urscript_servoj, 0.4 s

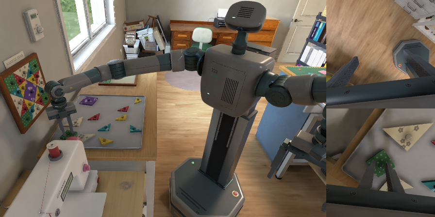R joints 75 45 -72 53 -103 90 106, 726 -520 874, 0 1 -100, -98 18 1, 28. L joints -13 119 20 120 117 -80 36, 440 434 1118, 0 0 -100, 0 -100 0, 128. Torso joints 701. Base. Camera 954 390 1594, -60 -57 -56, -71 70 5
servoj([1.3126, 0.7930, -1.2507, 0.9208, -1.7895, 1.5670, 1.8500]) # right
rq_move(198) # right
servoj([-0.2288, 2.0737, 0.3524, 2.0979, 2.0403, -1.4024, 0.6354]) # left
rq_move(0) # left
set_torso([0.701])
set_base([0.000, 0.000, 0.0000])

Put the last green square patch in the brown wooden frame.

servoj([1.3063, 0.7913, -1.2510, 0.9193, -1.7906, 1.5591, 1.8496]) # right
set_base([0.000, 0.000, 0.0004])
